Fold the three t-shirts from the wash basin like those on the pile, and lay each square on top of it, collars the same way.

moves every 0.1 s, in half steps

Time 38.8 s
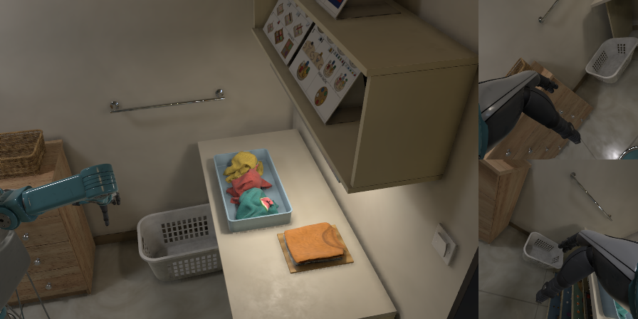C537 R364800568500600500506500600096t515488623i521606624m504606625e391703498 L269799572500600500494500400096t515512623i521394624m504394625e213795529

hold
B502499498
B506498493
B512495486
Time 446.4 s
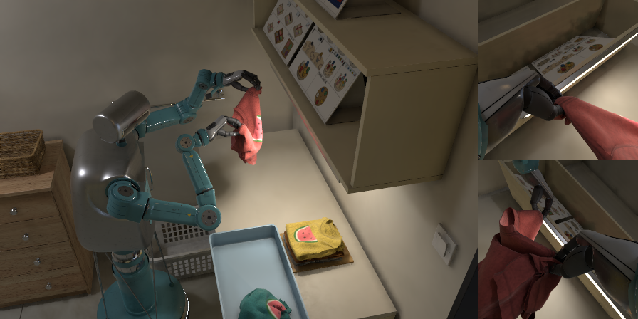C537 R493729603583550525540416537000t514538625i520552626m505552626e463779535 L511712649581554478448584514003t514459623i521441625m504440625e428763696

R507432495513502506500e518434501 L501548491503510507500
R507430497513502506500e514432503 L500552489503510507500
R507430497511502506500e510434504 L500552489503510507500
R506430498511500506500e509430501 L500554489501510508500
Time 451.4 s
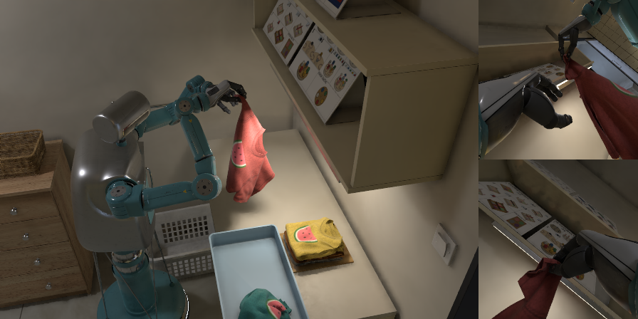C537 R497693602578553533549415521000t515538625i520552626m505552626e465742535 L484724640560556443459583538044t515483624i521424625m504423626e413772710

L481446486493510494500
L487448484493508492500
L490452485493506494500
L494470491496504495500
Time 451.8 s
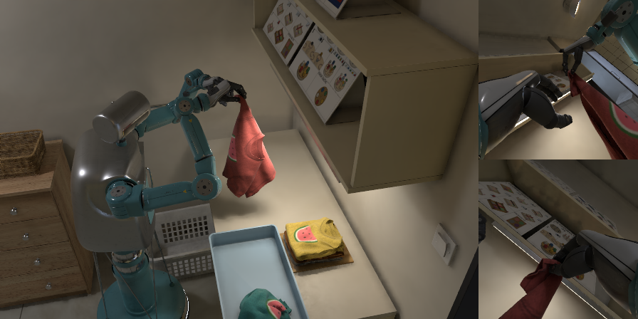C537 R496693602578553533549415521000t515538625i520552626m505552626e465742535 L481714637559551438465586537044t515483624i521424625m504423626e417768708

hold
hold
hold
hold
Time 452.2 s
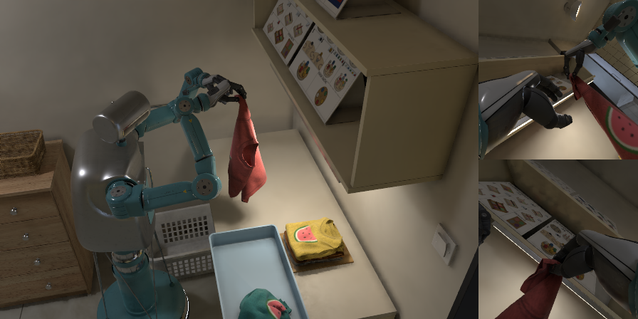C537 R497693602578553533549415521000t515538625i520552626m505552626e465742535 L481712637559550436467587537044t515483624i521424625m504423626e417768707

hold
hold
hold
hold
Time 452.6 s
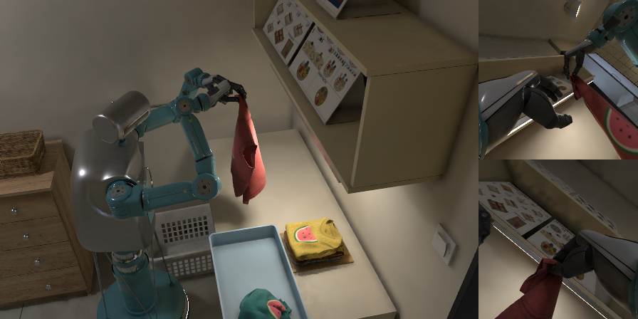C537 R497693602578553533549415521000t515538625i520552626m505552626e465742535 L481712637559550436467587537044t515483624i521424625m504423626e417768707

hold
hold
hold
hold
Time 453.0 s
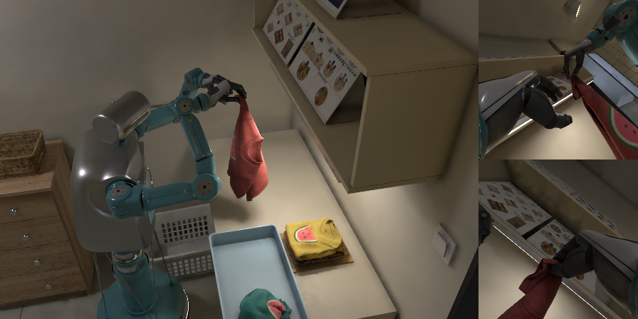C537 R497693602578553533549415521000t515538625i520552626m505552626e465742535 L481712637559550436467587537044t515483624i521424625m504423626e417768707

hold
hold
hold
hold
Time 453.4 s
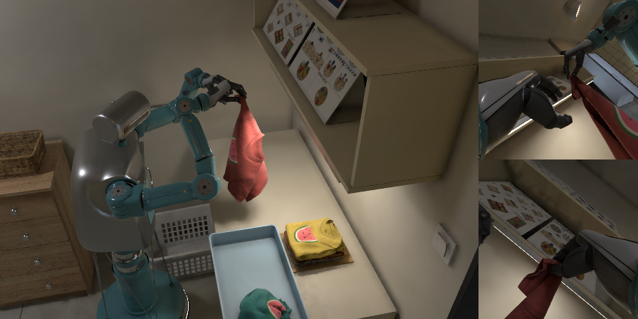C537 R497693602578553533549415521000t515538625i520552626m505552626e465742535 L481712637559550436467587537044t515483624i521424625m504423626e417768707

hold
hold
hold
hold
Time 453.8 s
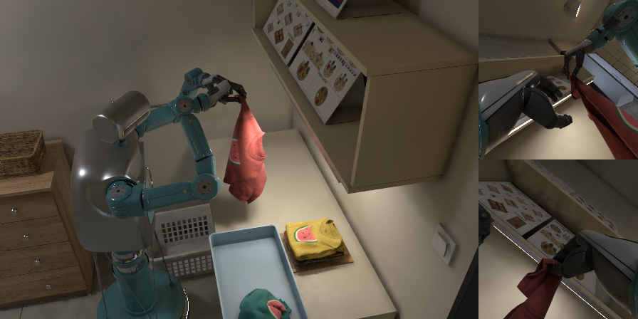C537 R497693602578553533549415521000t515538625i520552626m505552626e465742535 L481712637559550436467587537044t515483624i521424625m504423626e417768707

hold
hold
hold
hold
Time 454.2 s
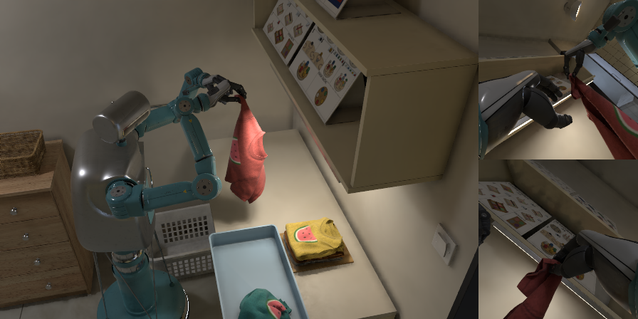C537 R497693602578553533549415521000t515538625i520552626m505552626e465742535 L481712637559550436467587537044t515483624i521424625m504423626e417768707

hold
hold
hold
hold
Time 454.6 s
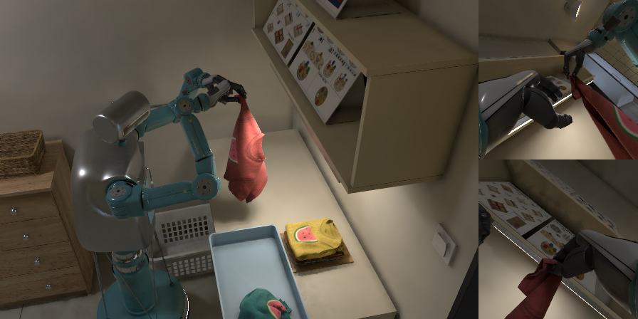C537 R497693602578553533549415521000t515538625i520552626m505552626e465742535 L481712637559550436467587537044t515483624i521424625m504423626e417768707

hold
hold
hold
hold
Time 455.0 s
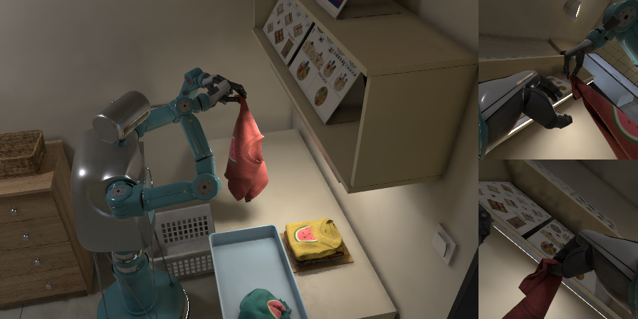C537 R497693602578553533549415521000t515538625i520552626m505552626e465742535 L481712637559550436467587537044t515483624i521424625m504423626e417768707

hold
hold
hold
hold
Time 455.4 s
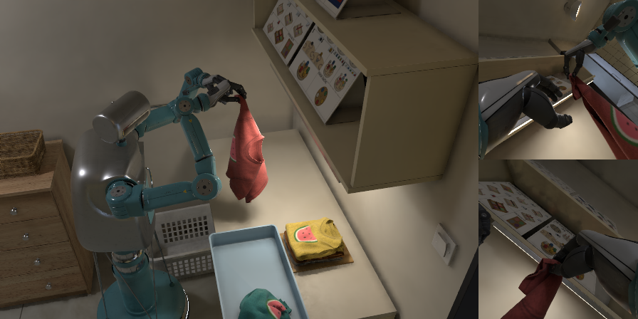C537 R497693602578553533549415521000t515538625i520552626m505552626e465742535 L481712637559550436467587537044t515483624i521424625m504423626e417768707

hold
hold
hold
hold
